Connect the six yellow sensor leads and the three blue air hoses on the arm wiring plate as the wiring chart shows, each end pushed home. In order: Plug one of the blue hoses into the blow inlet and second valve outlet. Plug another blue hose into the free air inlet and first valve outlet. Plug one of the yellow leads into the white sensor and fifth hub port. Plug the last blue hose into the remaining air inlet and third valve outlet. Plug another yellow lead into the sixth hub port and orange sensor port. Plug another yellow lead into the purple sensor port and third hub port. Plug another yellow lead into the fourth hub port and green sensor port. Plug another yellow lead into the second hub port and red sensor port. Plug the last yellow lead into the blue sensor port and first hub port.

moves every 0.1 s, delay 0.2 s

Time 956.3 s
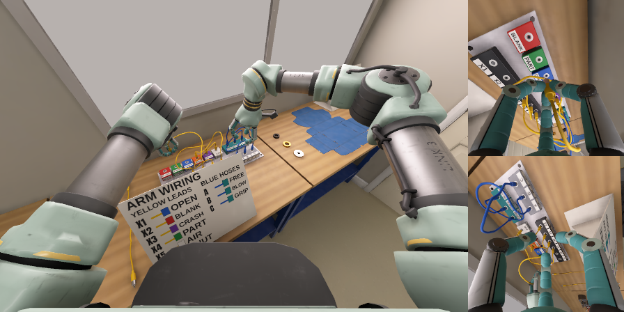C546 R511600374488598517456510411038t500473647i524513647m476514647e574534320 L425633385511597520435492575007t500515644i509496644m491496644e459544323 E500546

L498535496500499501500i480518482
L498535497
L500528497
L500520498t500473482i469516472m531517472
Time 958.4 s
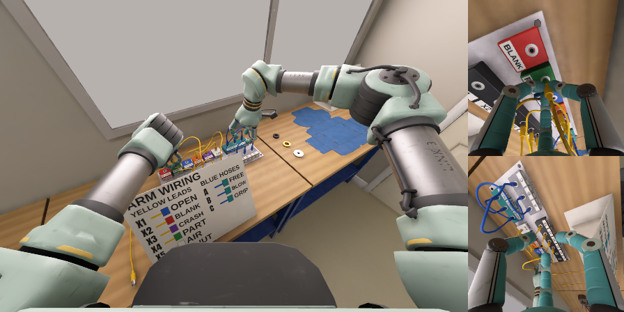C546 R511600374488598517457510411038t500473647i524513647m476514647e574534321 L424654385508598518434492574006t500514644i508495643m492494643e455561324 E500546

L500508498
L500511498
L500513498
L500513498
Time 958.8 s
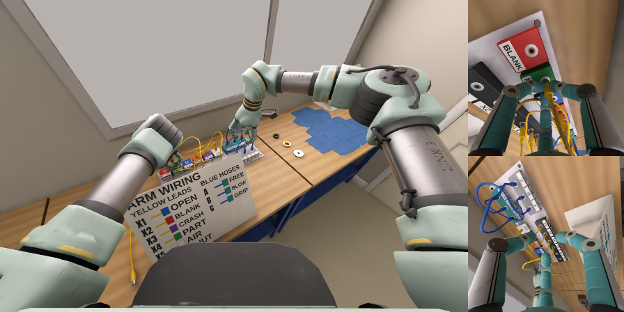C546 R511600374488598517457510411038t500473647i524513647m476514647e574534321 L424655385508598519434491574006t500514644i508495643m492494643e455561324 E500546

L500512498
L500506498
L500503498e501509498
L500500498e501507499
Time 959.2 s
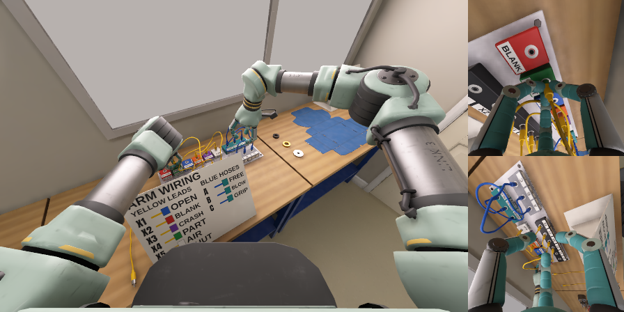C546 R511600375488598517457510410038t500473647i524513647m476514647e574534322 L424656385508598519434491574006t500514644i508495643m492494643e454563324 E500546

L500497498e502504499
hold
hold
hold
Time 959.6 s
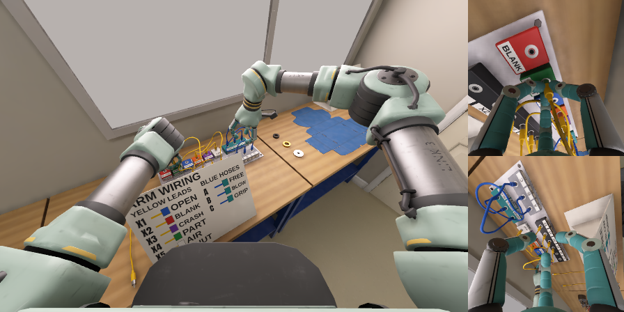C546 R511600374488598517456510410038t500473647i524513647m476514647e574534320 L424656384508598518434492574006t500514644i508495643m492494643e456563323 E500546

hold
hold
L500497498
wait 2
Lt500477486i473516477m526516477
Lt500490495i488507491m512508491
Lt500506501i507496501m492497501
L500497498t500512502i515492503m485493503
Lt500514502i516491503m483492503
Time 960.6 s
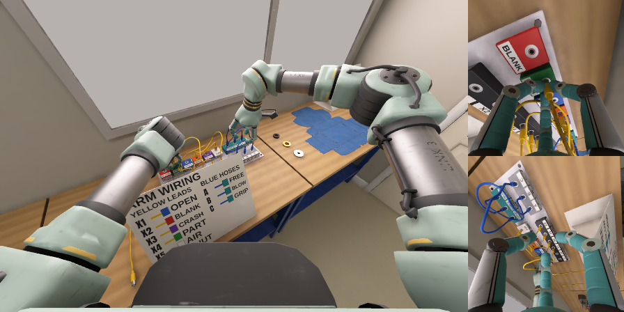C546 R512600374488598517456510411038t500473647i524513647m476514647e575534320 L424655384508598518434492574009t500516644i510494644m490494643e456563323 E500546

Lt500509502m488494503
Lt500503501i504497501m496497501
Lt500499500
Li499500500m501500500
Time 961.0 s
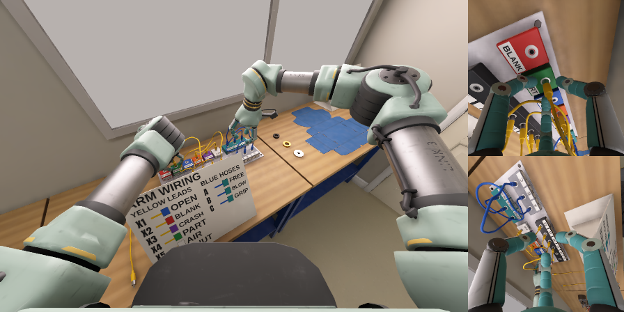C546 R512600374488598517456510411038t500473647i524513647m476514647e575534320 L424655384508598518434492574040t500528647i524486647m476486647e456562323 E500546

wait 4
L500498498
L500495498
L500489498
L500481498
L501474497
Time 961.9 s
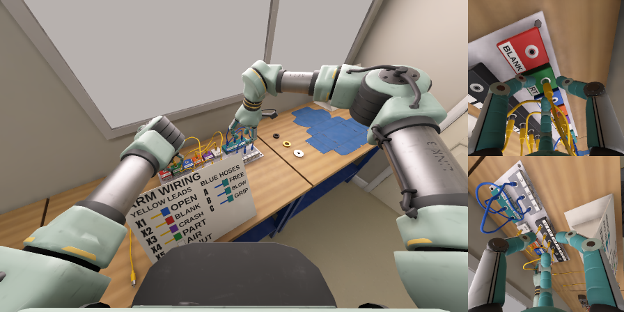C546 R512600374488598517457510410038t500473647i524513647m476514647e575534320 L424654384508598518434492574038t500527646i524486647m477486646e457562323 E500546

L500470493
L498470487
L496474479
L495478472
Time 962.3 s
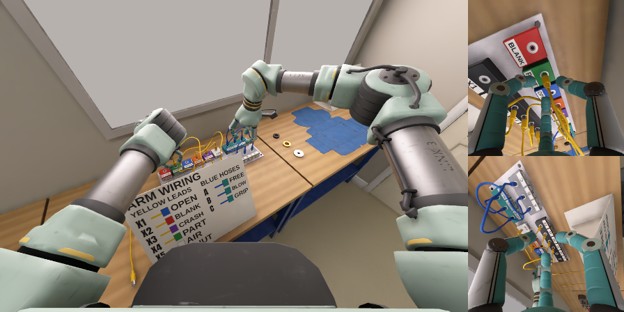C546 R512600374488598517457510410038t500473647i524513647m476514647e575534320 L424646382508598518434492574038t500527646i524486647m477486646e459555323 E500546

L494479470
L495476474
L497475481
L498477489
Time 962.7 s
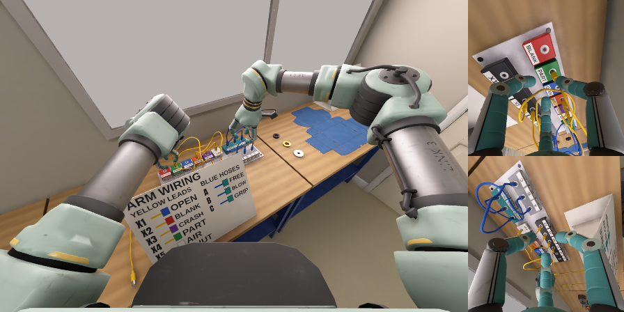C546 R512600374488598517457510411038t500473647i524513647m476514647e575534320 L422640375508598519434491574038t500527646i524486647m477486646e463547323 E500546

L500482494
hold
hold
hold
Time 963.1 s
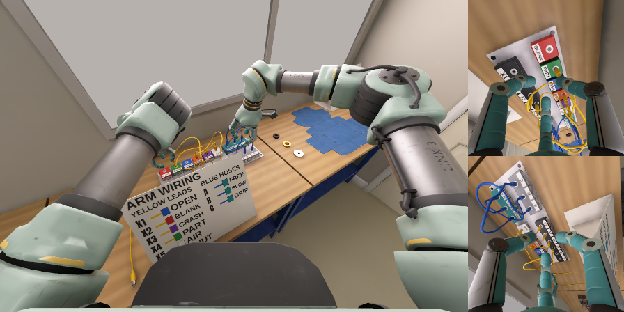C546 R512600374488598517457510410038t500473647i524513647m476514647e574534320 L422634373508598518434492574038t500527646i524486647m477486646e465542322 E500546

hold
R500495498 L500492499
R500490498 L500484499
R500482498 L500470499
R500475498 L500458498
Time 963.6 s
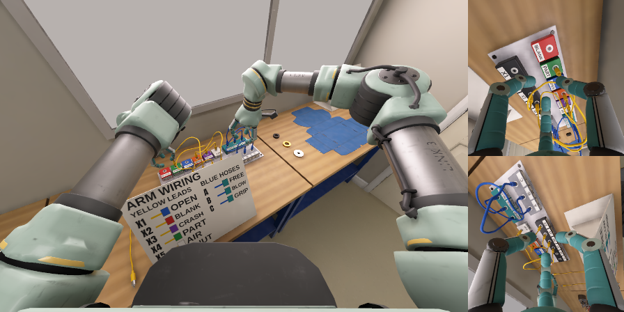C546 R512599374488598517457510410038t500473647i524513647m476514647e574534320 L422633373508598518434492574038t500527646i524486647m477486646e465541322 E500546

R500469498 L500450498e501470494
R501468498 L500448498
R500472498 L500455498
R500479498 L500466498
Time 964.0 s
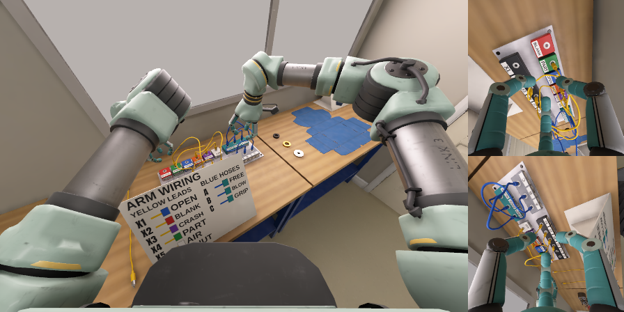C546 R511592374488598517457510410038t500473647i524513647m476514647e574529319 L422621373508598518434492574038t500527646i524486647m477486646e466532320 E500546

L500479499
R500493499 L500489499
hold
hold
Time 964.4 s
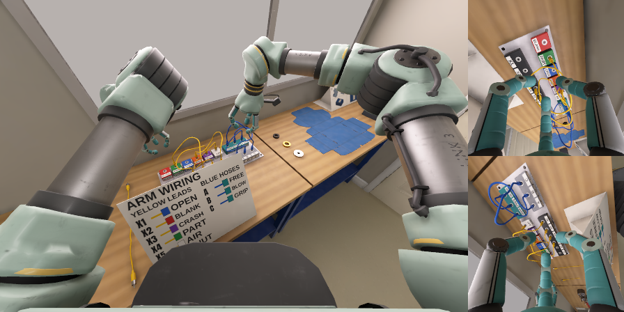C546 R511586374488598517457510410038t500473647i524513647m476514647e573526319 L422611373508598518434492574038t500527646i524486647m477486646e467527319 E500546

hold
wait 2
R501499498
hold
hold
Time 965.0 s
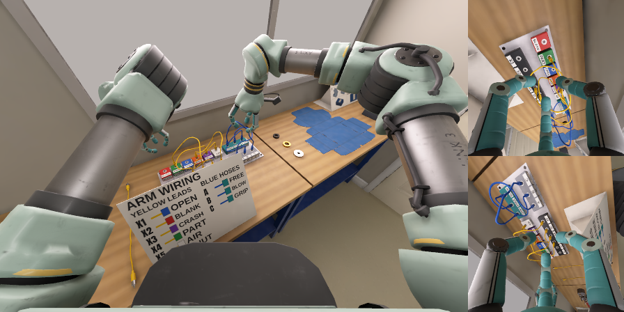C546 R512586374488598517457510411038t500473647i524513647m476514647e573526318 L422611373508598518434492574038t500527646i524486647m477486646e467527318 E500546

hold
R500495494499502500500t500499500i501501500 L501496499500501500500t500503500i503499500m497498500
R499490488499504500500 L502492499501503499500
R499481478497508500500 L503484501501506498500t500503500
R498473468496512500500 L504477502501509496500
R498464458495516500500 L506470503502511495500
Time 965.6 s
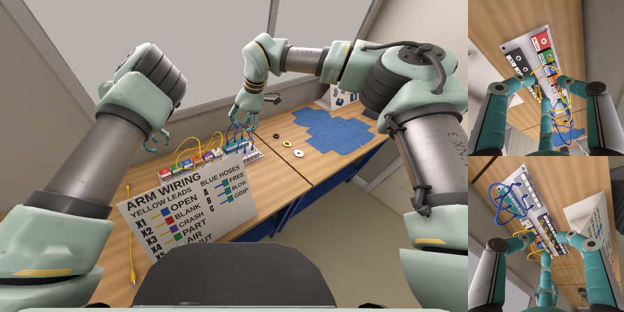C546 R511584371488598516453509412040t500472647i524514647m476514647e574524318 L422609373509598518436492576044t500530646i526485647m474485647e466525318 E500546

R497458450494520499500 L507465503502513494500
R496454446493521499500 L508463504503514494500
R496452444492522498500 L508461505503515493500
R497452444492523498500 L507461505503515493500
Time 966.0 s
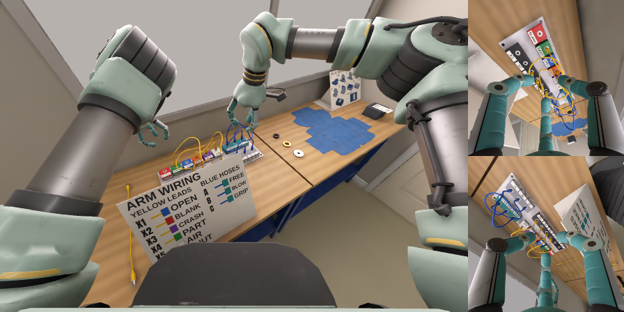C546 R511573358491599513437504422040t500472647i525514647m476514647e576515314 L424600375517597518446494584045t500530646i527485647m474485647e462519317 E500546

R497452444493523498500 L508460505504515493500
R497452444493523498500 L507460505504515493500
R497452444493522497500 L508461504504514493500e482491497
R497455448494521497500 L507464504504513494500e486497499
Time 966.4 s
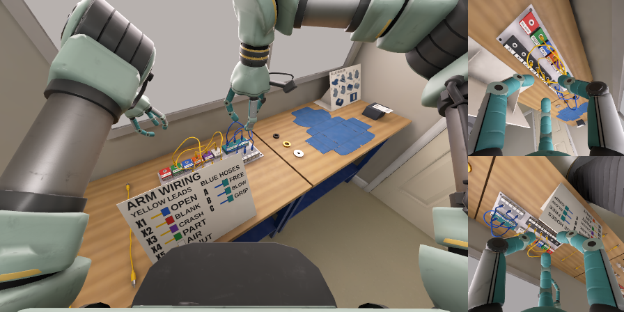C546 R510558341495600507420501440040t500472647i525514647m476514647e577505308 L427588377527595518459494591045t500531646i527485647m474485647e457512315 E500546

R497461453495518497500 L507468503504512495500e490501501
R498469464496514498500 L505474503504509496500e491502501
R499478473497510498500 L505481502503507497500
R500487484498506499500
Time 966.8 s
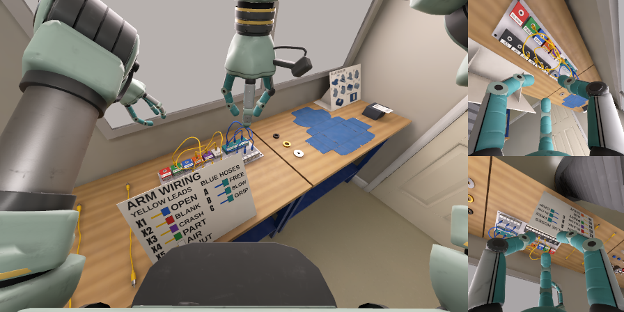C546 R509545326499600502410500457040t500472647i525514647m476514647e575496302 L429578379535592518471492595045t500531646i527485647m474484647e454510314 E500546

L502494500
hold
hold
hold
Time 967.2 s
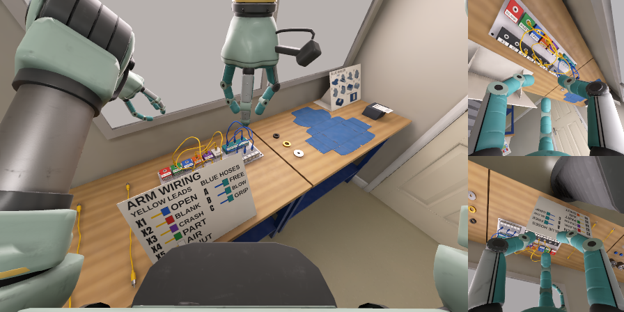C546 R509542323500600500407500462040t500472647i525514647m476514647e575493300 L430575379537591518474491596045t500531646i527485647m474484647e452510314 E500546

hold
hold
L501499498
R500499498
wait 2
L501499498 B499502501
B495507502
B489516503
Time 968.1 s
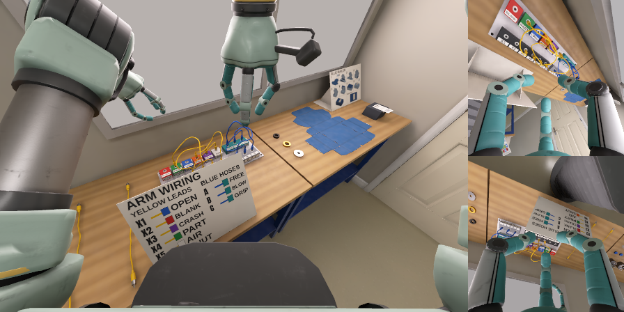C546 R509542322500600500407500462040t500472647i525514647m476514647e574493300 L430575379537591518474491596045t500531646i527485647m474484647e452510313 E500546

B483524504
B478532506
B473539509
B468546510
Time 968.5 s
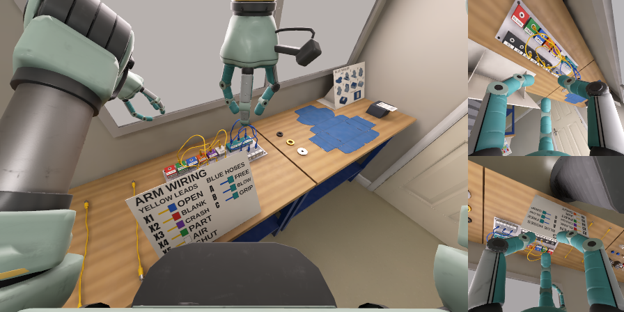C546 R508542322500600500408500462040t500472647i525514647m476514647e572493299 L429575378536591518474491596045t500531646i527485647m474485647e450509312 E500546

B465551511
B462555511
B460557512
B459558512
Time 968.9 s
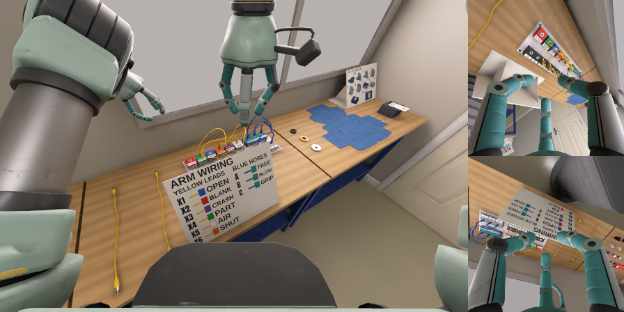C546 R508542322500600500407500462040t500472647i525514647m476514647e575493300 L430575379537591518474491596045t500531646i527485647m474484647e453509313 E500546

R500499498 B460558512
B460558512
B462555512
B464551511
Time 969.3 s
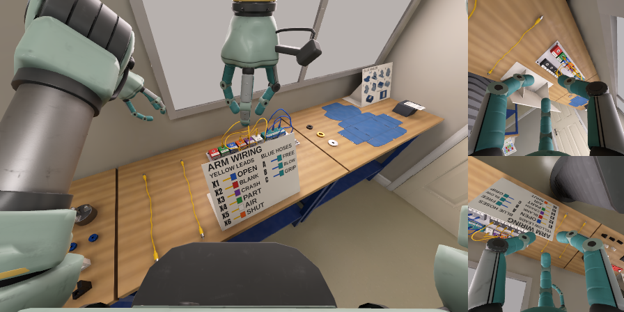C546 R509542322500600500407500462040t500472647i525514647m476514647e578493302 L430575379537591518474491596045t500531646i527485647m474484647e456509316 E500546

B468547510
B472541508
B477534507
B482526505
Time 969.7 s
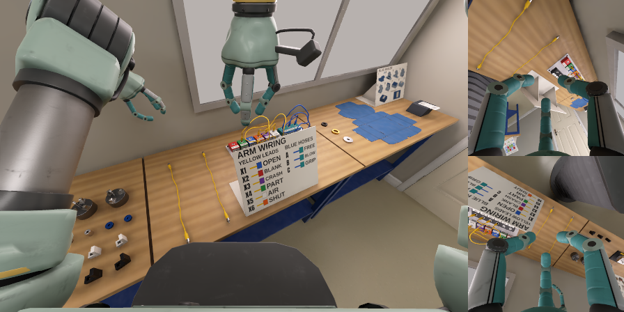C546 R509542323501600500408501462040t500472647i525514647m476514647e578494302 L431575379537591518474491596045t500531646i527485647m474484647e456510316 E500546

B487518504
B493509502
hold
hold
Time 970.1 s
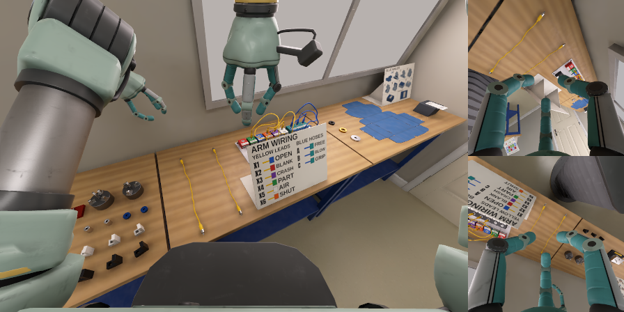C546 R510542323500600500407501462040t500472647i525514647m476514647e577494301 L431575380537591518474491596045t500531646i527485647m474484647e455510315 E500546

hold
hold
hold
hold
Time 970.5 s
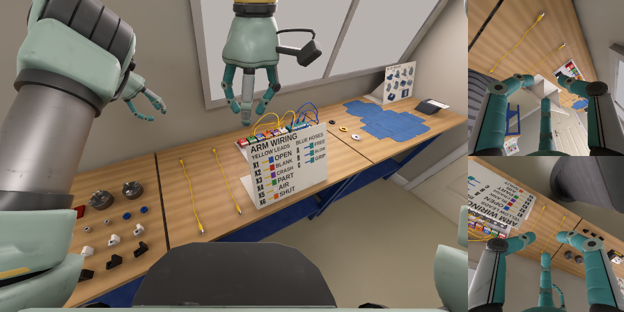C546 R508542323500600500407500462040t500472647i525514647m476514647e574494300 L430575379537591518475491596045t500531646i527485647m474484647e452510313 E500546

hold
hold
hold
hold
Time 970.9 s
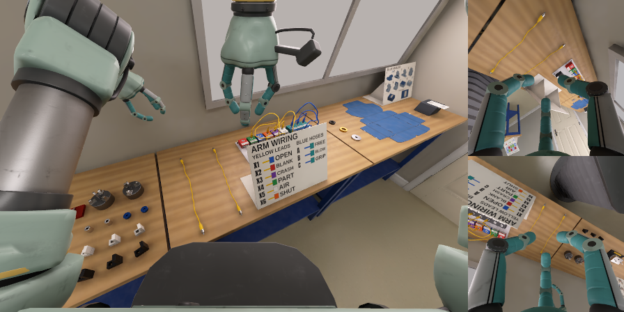C546 R509542322500600500408500462040t500472647i525514647m476514647e575493301 L430575379537591518474491596045t500531646i527485647m474484647e453510314 E500546

hold
hold
hold
R500499498 L500499498
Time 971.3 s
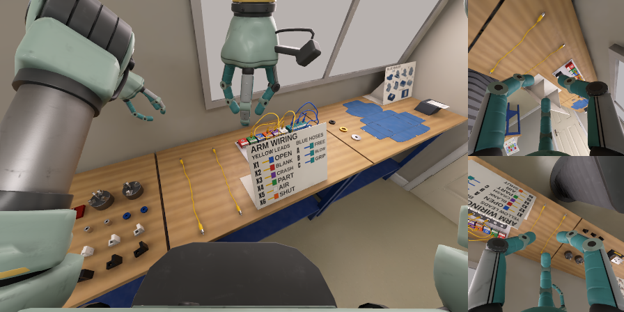C546 R509542322500600500407500462040t500472647i525514647m476514647e575493300 L430575379537591518474491596045t500531646i527485647m474484647e452510313 E500546

R501502498e499505502 L501502498e497508503
R501508499e499511502 L501508499e497514503
R501516499e499519502 L501516499e497521502
R501524499e499526502 L501523499e498528502
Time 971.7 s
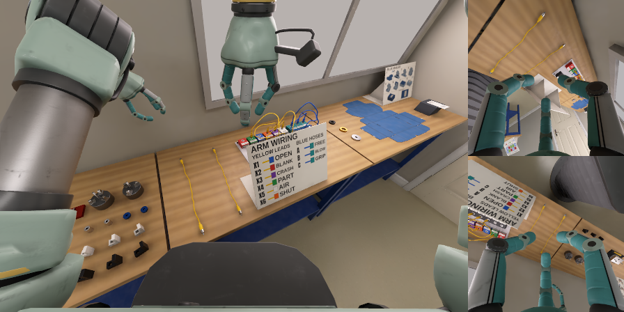C546 R509542323500600500407500462040t500472647i525514647m476514647e575493301 L430575379537591518474491596045t500531646i527485647m474484647e453509314 E500546

R500530499e499531503 L501530498e498533503
R500533498e500533503 L500533498e498536503
R500532498e499533502 L500531498e498535503
R501530498e499532502 L500529498e498535502
